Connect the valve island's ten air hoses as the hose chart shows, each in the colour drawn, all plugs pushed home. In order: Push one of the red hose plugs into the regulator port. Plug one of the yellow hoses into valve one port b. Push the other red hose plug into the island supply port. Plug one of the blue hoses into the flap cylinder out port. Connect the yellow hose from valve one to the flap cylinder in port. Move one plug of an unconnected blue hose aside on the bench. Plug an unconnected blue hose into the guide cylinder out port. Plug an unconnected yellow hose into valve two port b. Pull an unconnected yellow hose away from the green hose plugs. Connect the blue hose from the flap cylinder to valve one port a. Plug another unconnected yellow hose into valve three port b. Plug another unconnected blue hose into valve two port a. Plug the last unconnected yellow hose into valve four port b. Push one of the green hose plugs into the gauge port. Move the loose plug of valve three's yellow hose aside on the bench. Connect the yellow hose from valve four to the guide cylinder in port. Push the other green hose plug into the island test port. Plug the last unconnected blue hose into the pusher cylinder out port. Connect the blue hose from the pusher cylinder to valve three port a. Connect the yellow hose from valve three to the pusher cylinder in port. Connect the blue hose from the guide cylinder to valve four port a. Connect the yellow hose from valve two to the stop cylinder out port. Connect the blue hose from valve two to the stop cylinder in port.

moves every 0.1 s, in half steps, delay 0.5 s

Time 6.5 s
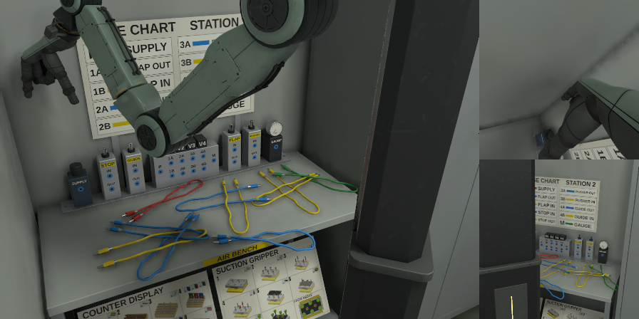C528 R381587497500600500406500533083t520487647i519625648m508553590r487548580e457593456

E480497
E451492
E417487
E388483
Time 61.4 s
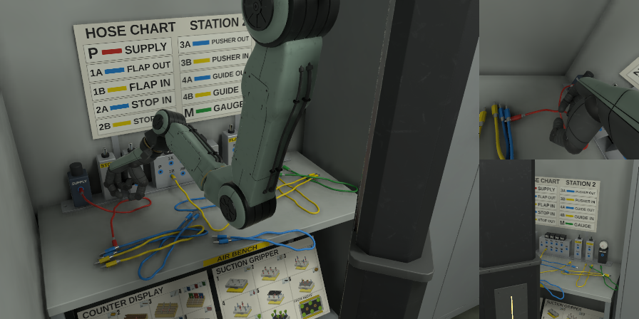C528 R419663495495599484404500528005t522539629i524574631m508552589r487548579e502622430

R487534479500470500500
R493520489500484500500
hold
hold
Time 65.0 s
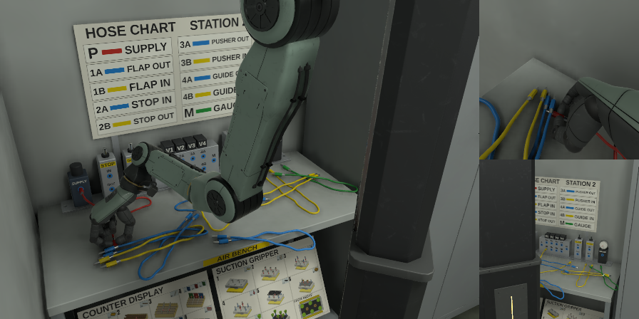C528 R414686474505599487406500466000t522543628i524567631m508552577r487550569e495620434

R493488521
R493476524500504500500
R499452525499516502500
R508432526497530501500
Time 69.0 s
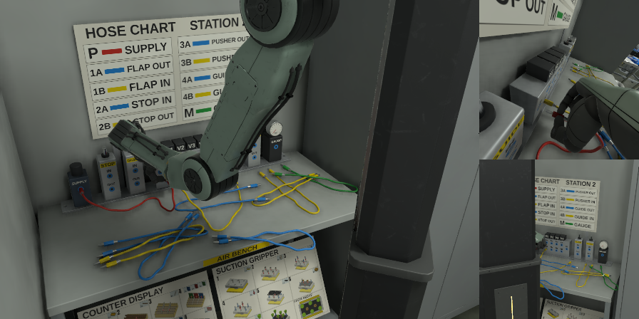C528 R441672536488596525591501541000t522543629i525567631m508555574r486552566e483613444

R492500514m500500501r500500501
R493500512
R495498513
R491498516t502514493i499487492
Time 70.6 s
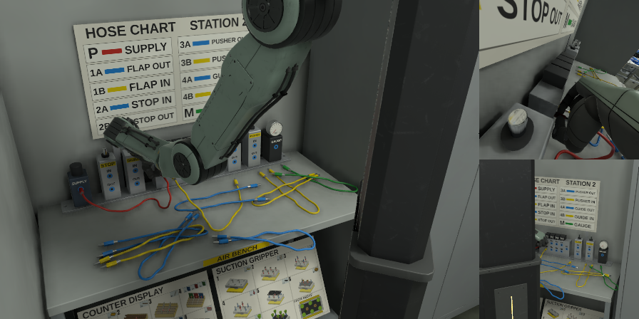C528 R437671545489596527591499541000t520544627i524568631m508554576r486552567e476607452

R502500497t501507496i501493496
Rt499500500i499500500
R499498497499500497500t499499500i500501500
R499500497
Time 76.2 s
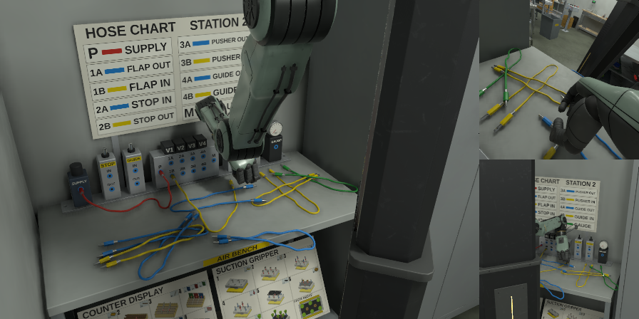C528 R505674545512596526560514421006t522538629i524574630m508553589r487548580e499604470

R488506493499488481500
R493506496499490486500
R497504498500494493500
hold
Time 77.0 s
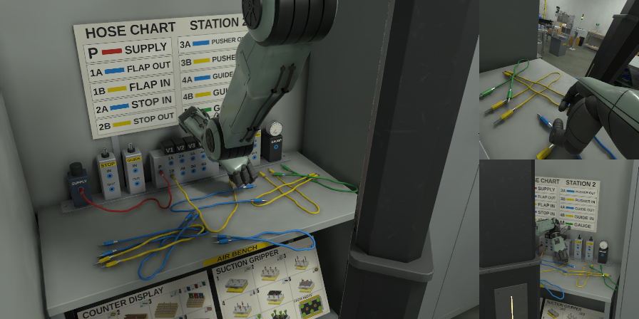C528 R503675543527593526571500429009t522537629i524576630m508553589r487548580e493603470

R520530518500492500500
R520534521501492503500
R514532515501494503500
R506526506500496500500
R501518503
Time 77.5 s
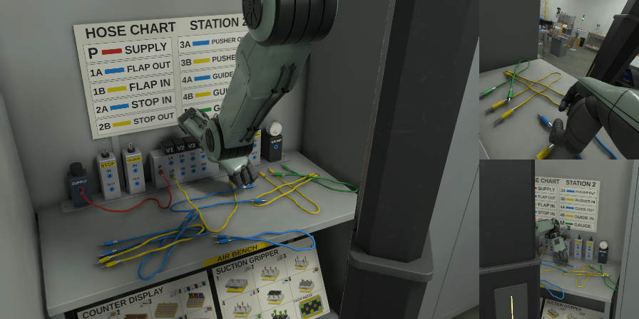C528 R504677544527593526571500430009t522537629i524576630m508553589r487548580e493603470

R500512500
R500506500
hold
hold
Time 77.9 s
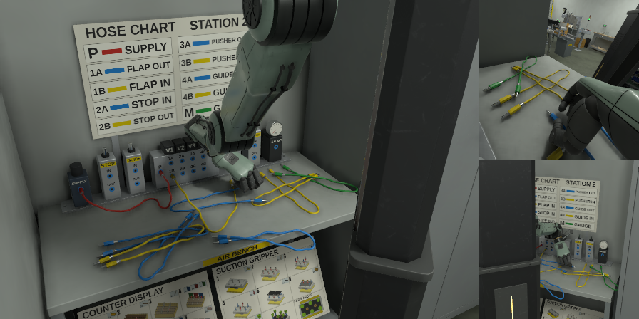C528 R508684548524593527575500434009t522537629i524576630m508553589r487548580e494599475

Rt500502500i500498500
Rt500505500i500495500
R500502500
Ri500495500
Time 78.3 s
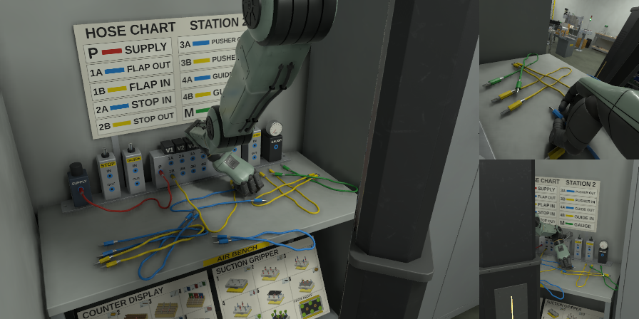C528 R508687548524593528575500434009t522537629i524576630m508553589r487548580e493598476

Rt500501498i501496498
Rt502511493i503487492m500500497r500500497
Rt503521487i505480486m500500496r500500496
Rt503522487i504480487m500500496
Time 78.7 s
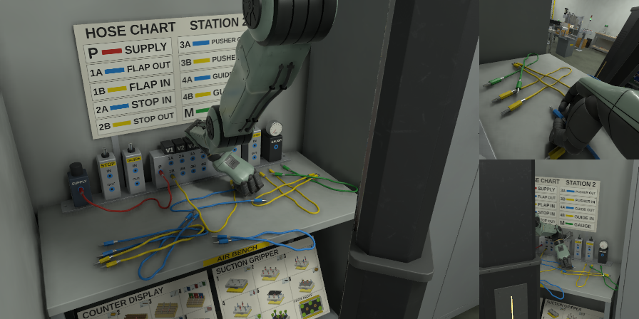C528 R508687548524593528575500434004t522539629i524573631m508553589r487548580e493598476

Rt504524487i505478487m500500496r500500497
Rt504524486i505477486m500500496r500500497
Rt504525485i505476485m500500496r500500497
Rm500500496r500501497
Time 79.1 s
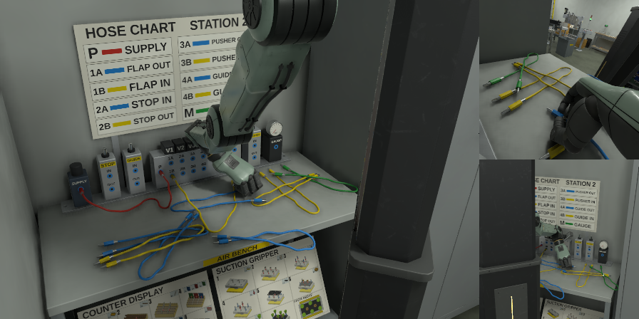C528 R508687548524593528575500434000t523542627i525569629m508553588r487549578e493598476

R500500500m500500496r500501497
hold
Ri505477483m500501497r500501497
hold
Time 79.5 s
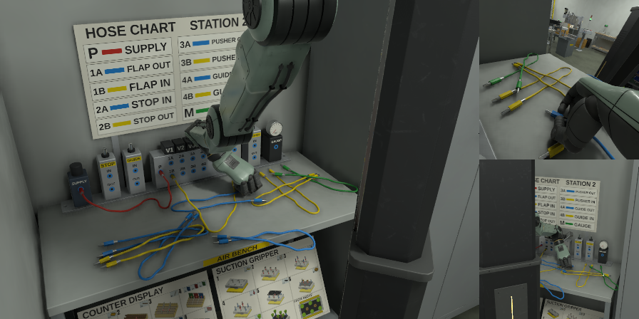C528 R508687548524593528575500434000t522543628i525568630m508553582r487549574e493598476

hold
Rr500501498
hold
hold
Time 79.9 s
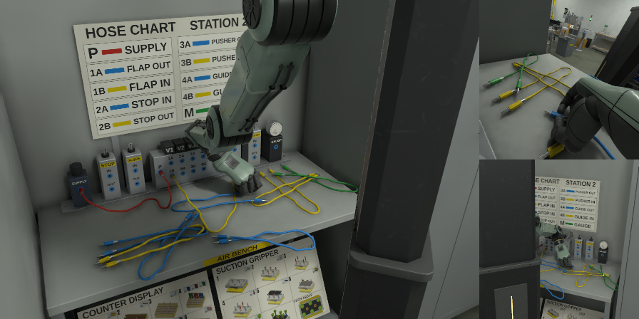C528 R508687548524593528575500434000t522543628i525568630m508553578r487550571e493598476

hold
hold
R500492500
R500482500500498500500
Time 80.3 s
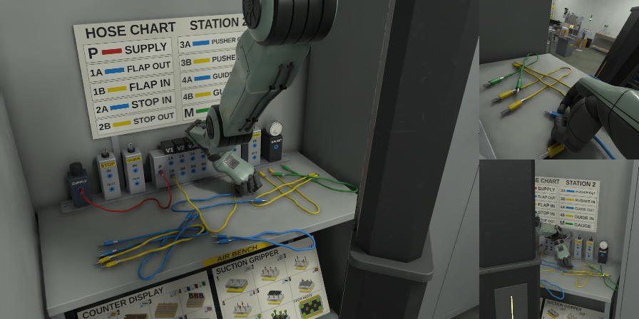C528 R508687548524593528575500434000t522543628i525568630m508554576r487551567e493598476

R499466506500490500500
R497454510500482500500
R497454514499468502500
R498462515497454501500
R499474513498444499500
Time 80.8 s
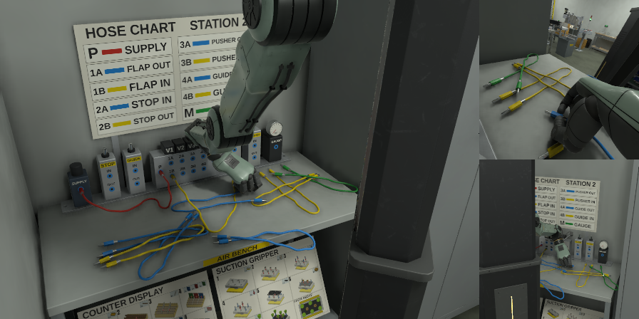C528 R508685548524593528576500435000t522543628i525568631m508554576r487551567e494600474

R499488513500438500500
R500498512497434501500
R500500512498434499500
R500502516498436499500
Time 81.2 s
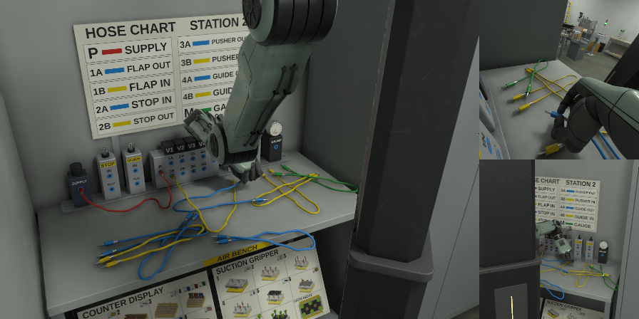C528 R507675551516594531589500454000t522543628i525568631m508554576r487551567e497608464

R497502521498438499500
R492504530500448500500
R487508539502464501500
R486512536500480500500
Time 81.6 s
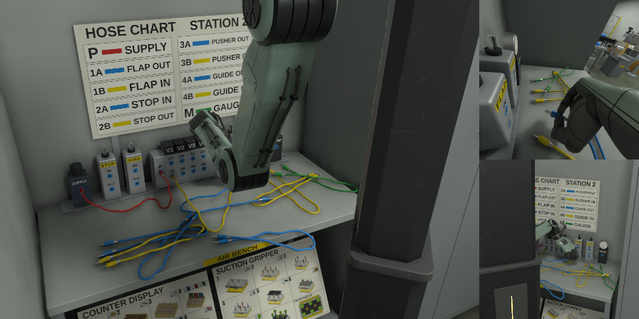C528 R506674554500595532600500501000t522543628i525568630m508554576r487551567e503616450

R490510526500492500500
R493506517
hold
R499498502t505525484
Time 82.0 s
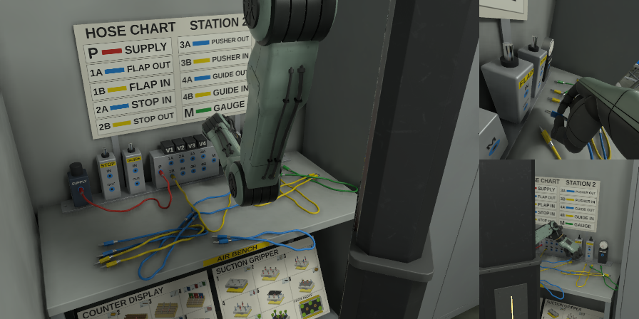C528 R504675560488595529593500538000t522543628i525567630m508554576r487551567e506618445

hold
hold
hold
hold
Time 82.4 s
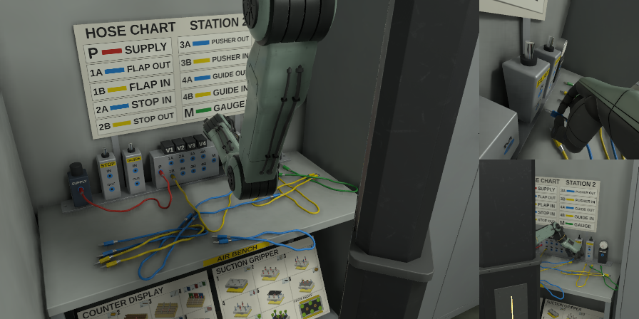C528 R502677564487595528591500541000t522543628i525567630m508554576r487551567e506617449

hold
hold
R496500507497498498500
R491500516495496497500
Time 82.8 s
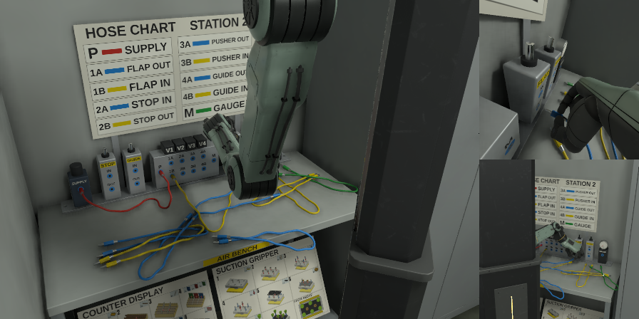C528 R502677564487595528591500541000t522543628i525567630m508554576r487551567e506617449

R490500517
R492500514
R495498513
R496500511
R493500512
R490498513
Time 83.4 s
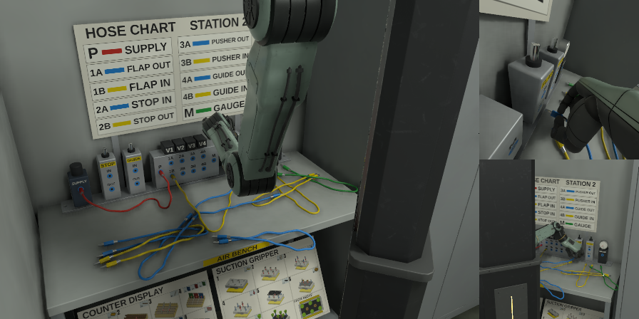C528 R501677566488596526591500542000t522543628i525567630m508554576r487551567e505615452

R488496516
R485498519
R485496519
R483494522
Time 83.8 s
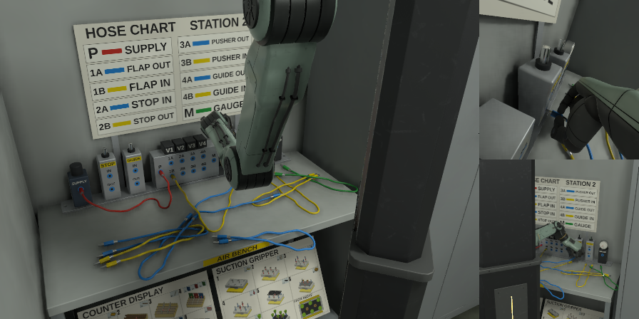C528 R500677569488596526591500542000t522543628i525568630m508554576r487551567e504614455

R479494525
R478494527
hold
hold
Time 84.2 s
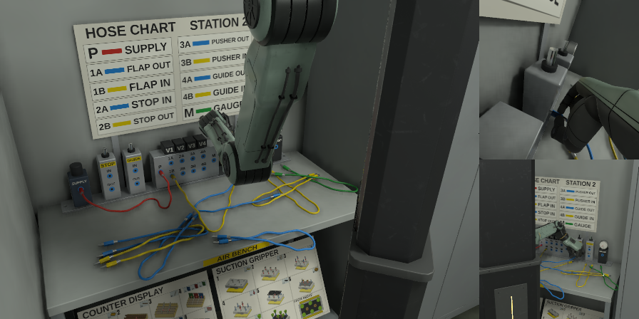C528 R499677571488596525591500542000t522544628i524568631m508554576r487551567e503612458

R492496507
R501498498t504518490i504481488
R502500497500500500500t501506497i501493497
Rt499500500i499500500
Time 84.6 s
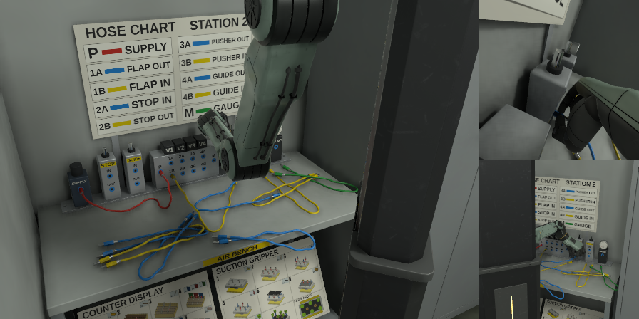C528 R498677572488596525591500541000t520545627i524568631m508554576r487551567e502611460

Rt499499500i500501500
hold
R499502497t500499499i500500499
Rt500497499i500502499
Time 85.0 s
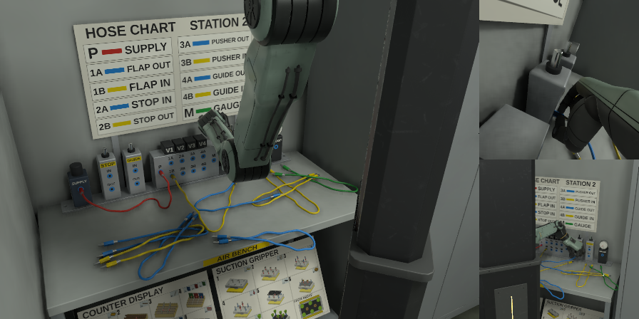C528 R498677572488596526591500542000t521544628i525568631m508554576r487551567e502612458

Rt500495500i499504500
Rt500497500
Rm500500501r500499501
R500498500t501500501m500499506r500498506
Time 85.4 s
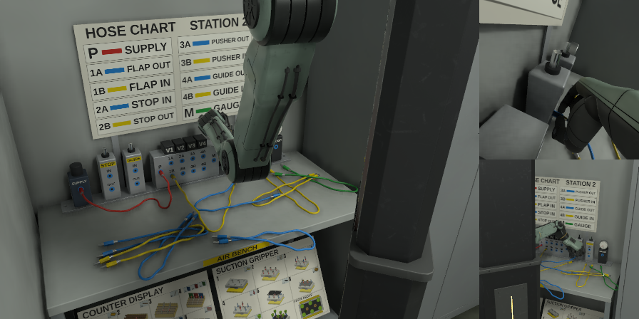C528 R498677572488596526591500542000t520543628i524570631m508554576r487551567e502612458

R500492500m500498509r500497508
R501482494t502501501i500498499m500499512r500498511
R501470478501504498500t502504501i501494500m500500508
R499466458505508496500
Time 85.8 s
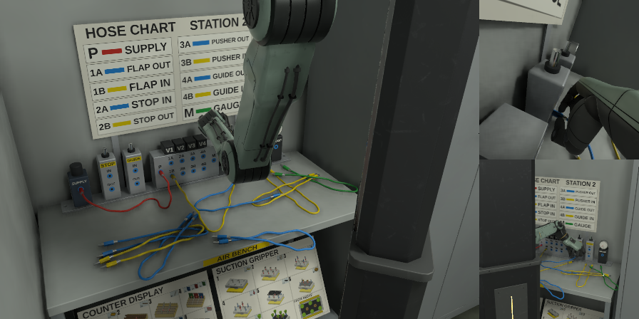C528 R498677571488596526591500542006t520539627i524574631m508554576r487551567e502612458

R493476436509518492500t500504500i501495500
R486490423515526490500t500503500i501495500
R483508426516528488500t499503500i500495500
R484524435513526489500t500503500i500495500
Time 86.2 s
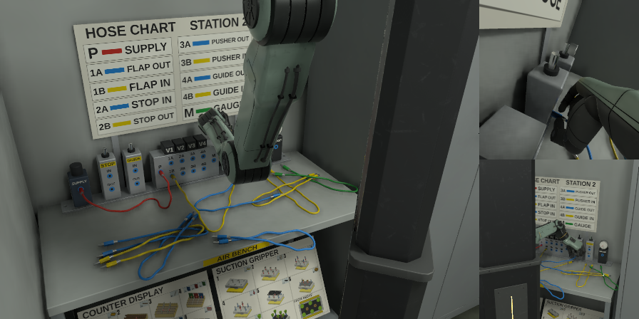C528 R499674570488596526591500541004t522540628i524573631m508552588r487548578e503614455

R487528454507518492500t500504500
R494526471502508497500t500504500
R498514487t501502498i501496498
R499504495i501497498m500500497r500501497
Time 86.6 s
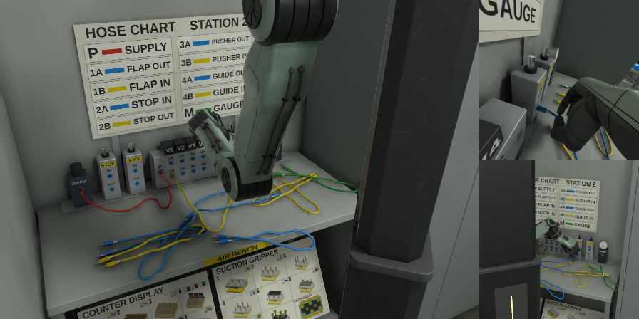C528 R497670556498594535596492527000t522544629i525566631m508552590r487548580e502619443

Rt500502498m500499496r500500496
Rm500500496
R500498500i500498499m500500496r500500497
R501488503499506502500
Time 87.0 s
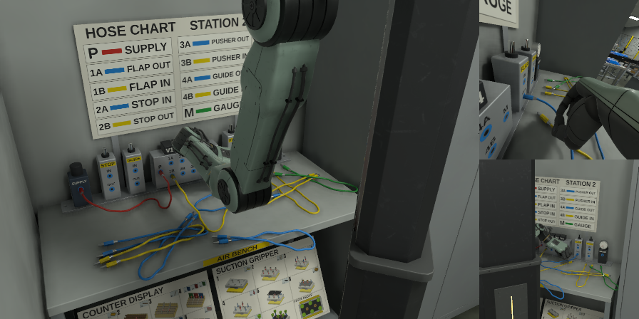C528 R495675548506592540598486516000t522547629i525563631m508552590r487548580e501619440

R500478504500514504500m500500498r500501498
R496472507500526509500
R496474507499538513500r500501499
R496484507500546516500
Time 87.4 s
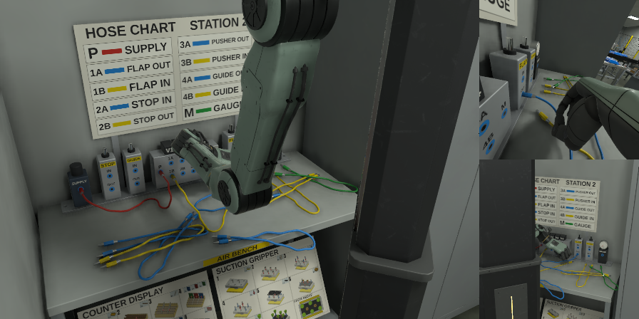C528 R495675547506592539598486516000t522547628i526562631m508552585r487548576e501620440

R496498507502552517500t500502499
R499514506501548514500i500499499
R499524506502538513500
R498526503501524510500t500501499
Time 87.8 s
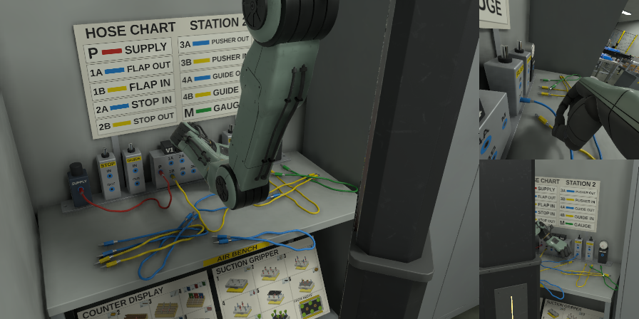C528 R495671548507592539600491501000t522547628i525562631m508552583r487549574e498617447

R499520502500512504500
R499510502499504502500
hold
hold
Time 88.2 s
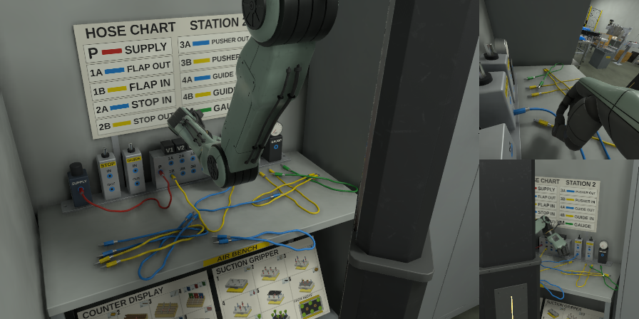C528 R494672550510592537594503466000t522547628i525562631m508552583r487550573e494610458

R490502513503514506500
R482508524506528510500
R482522524505526507500
R491538516503516506500
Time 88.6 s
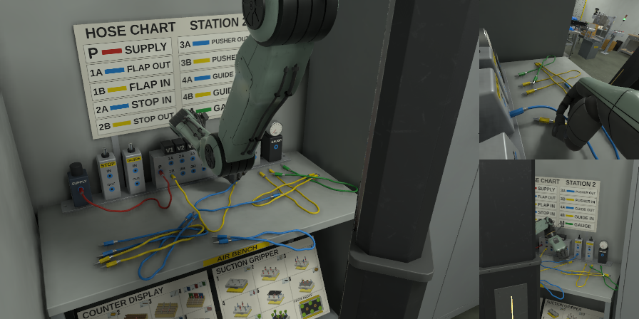C528 R494675550510593536590506458000t522547628i525563630m508552583r487550573e493609461

R507536508
R522524506501502503500t501502500i501497499
R528510507t502512495i502488494
R527504506t503516491i503485490
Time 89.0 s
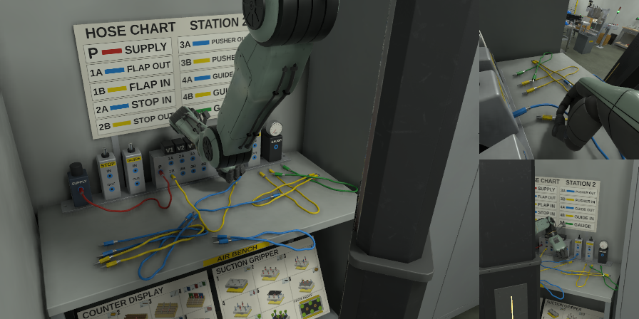C528 R491677553511592538584512447000t522547628i525563630m508552583r487550573e490602470

R517502503t502510494i501492493m500500501r500499501
Rt500498499i498505498m500500504r500499504
Rt500490500i498514500m500500506r500499506
Rt500489502i498515502m500500503
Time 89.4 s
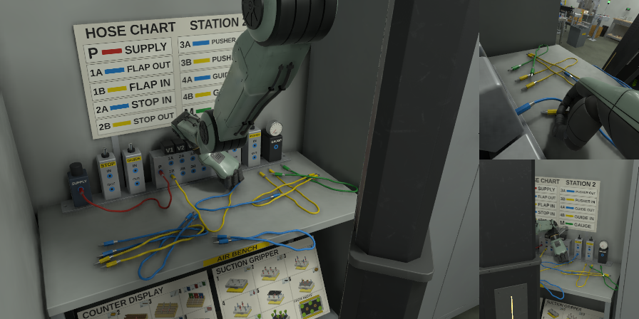C528 R494684556511592538581514442000t522547628i526562630m508552583r487550573e491600473

Ri498514502m500500503
Ri498510502
Rt500499500i498508501
Ri499506501
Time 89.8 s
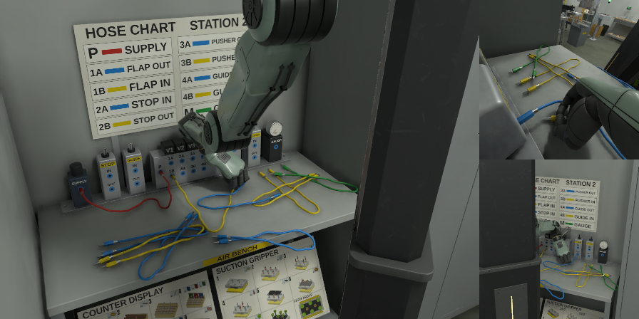C528 R497684557511592538581514443000t522548627i525562629m508552584r487549575e492600473

R501506498i499504501
R501512498
R501516498i499502501
R501514498i499501501
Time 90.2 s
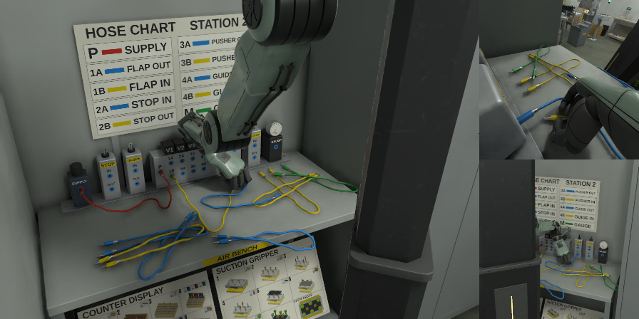C528 R497684557511592538581514443008t522537629i524577630m508552589r487548579e492600473

R502510497i499501501
Ri499501501
hold
Ri500500501
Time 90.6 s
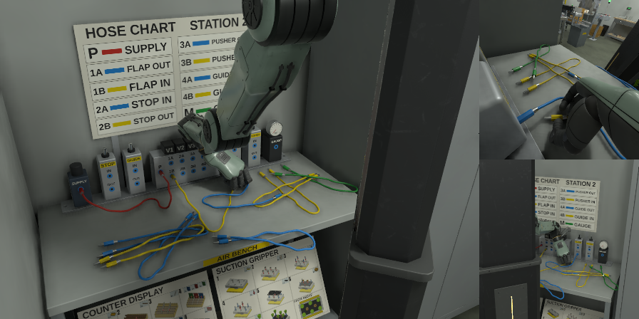C528 R496685557511592538581514443010t522537629i523579630m508552590r487548579e491599475

Rt500503500i500496500
Ri500495500
Rt500503500i500495500
Rt500502500i500496501
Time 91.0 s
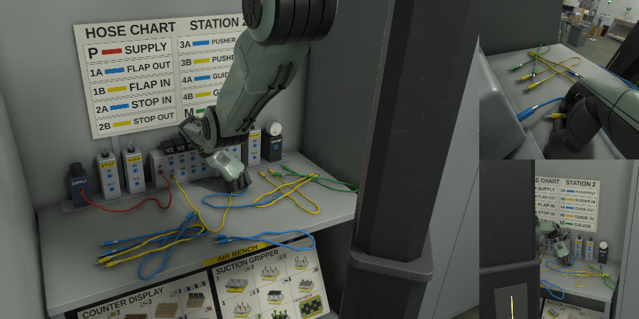C528 R497687557511592538581514443008t522537629i523577630m508552590r487548579e491598475

Rt500502500i500496501
Rt501503498i501496498
Rt502515492i503486492m500500497r500500497
Rt503525486i505478485m500499496r500500496
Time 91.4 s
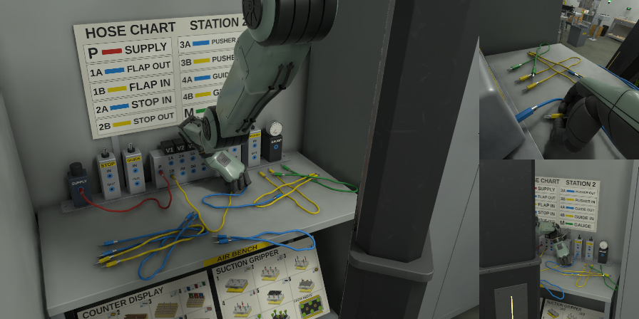C528 R497687556511592538581514443003t522540629i524571630m508552590r487548579e491598475

Rt503521488i504480487
Rt501517491i503483490m500500496r500500497
Rt501513494i503486493m500500496r500500497
Rt501512494i503487493m500500496r500500497
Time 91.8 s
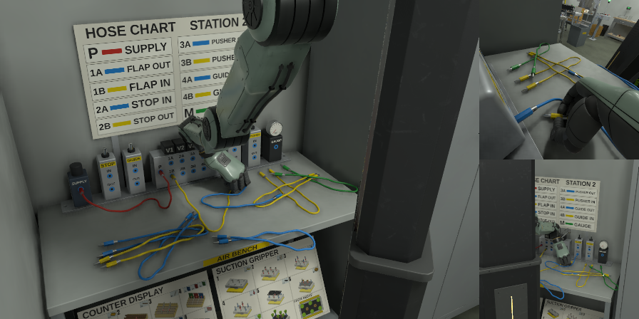C528 R497687556511592538581514443000t523542628i525568630m508552589r487549579e491598475

Rt501513493m500500496r500501497
Ri496487493m500500496r500501497
Rm500500496r500501497
Rt503515492i499485491m500501497r500501497
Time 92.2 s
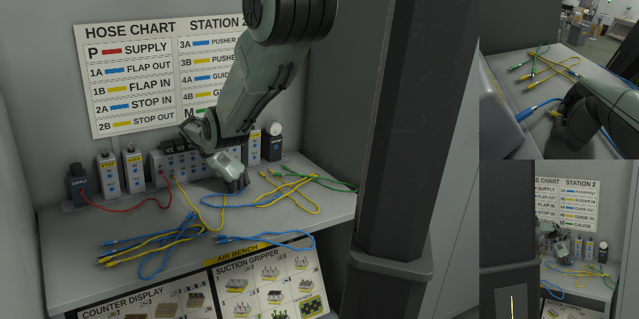C528 R497687556511592538581514443000t523543629i527568631m508552583r487549574e491598475

Rt503518490i502482488
Rt504521488i505480486m500502499r500501498
Rt504523486i505478484r500501499
Rt504526484i505476482m500501499
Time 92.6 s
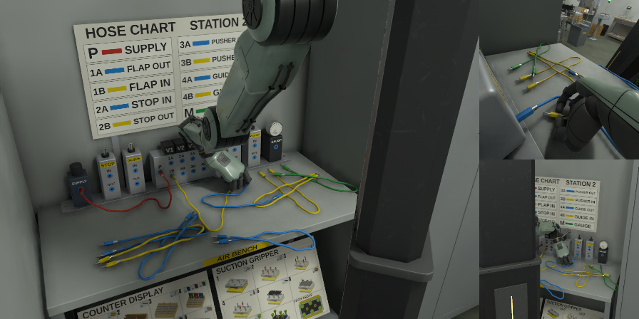C528 R497687557511592538581514443000t521543629i526567632m508552578r487550570e491598475

Rt505528482i506474480
hold
R499500497
R497496498i506473480
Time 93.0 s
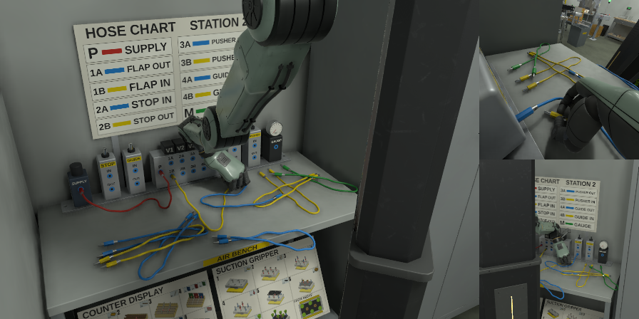C528 R497687557511592538581514443000t521543629i525567632m508554576r487551567e491598475

R490492497
R479490493
R468484491t505526484i506475482r500501500
R468478491t504523487i505478485m500501498r499501498
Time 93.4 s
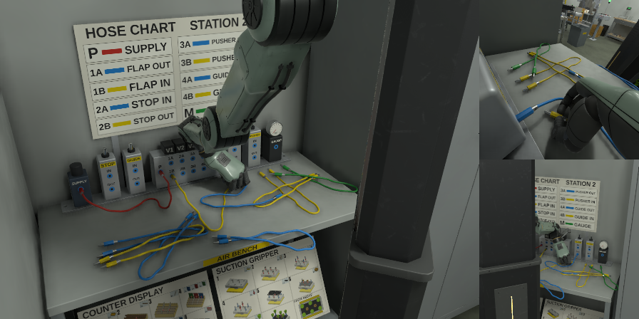C528 R496687556511592538581514443000t521543629i525567632m508554576r487551567e491598475

R478468494500496500500t503519490i504482488
R499456497498488499500t503518491i504483489
R516446500497482498500t504521488i505480486m500500501r500500501
R529450502495470497500t504523486i505478484
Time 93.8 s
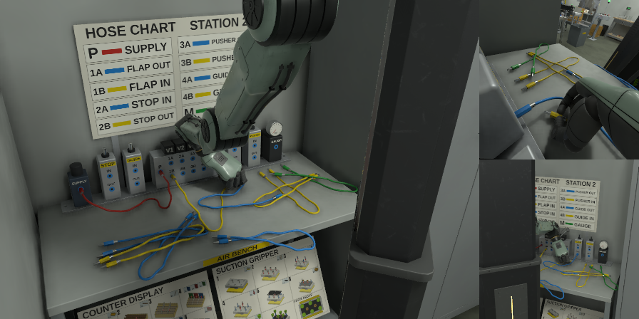C528 R492684555511592538581514443000t521543629i525567632m508554576r487552567e489599473

R531456506495456497500t505527483i506475481
R530470508494444494500t505529481i506473479
R525484509493436492500m500499501
R522492510494434490500
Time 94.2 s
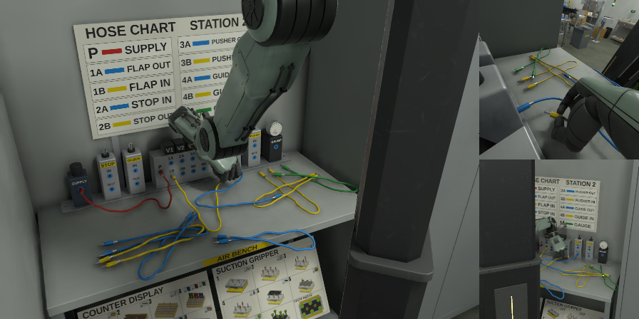C528 R491675554508592538585513449000t521543629i524567632m508555574r486552566e491604467

R522492510497436489500
R525488512499440490500
R529482514500448493500
R525482521501462494500
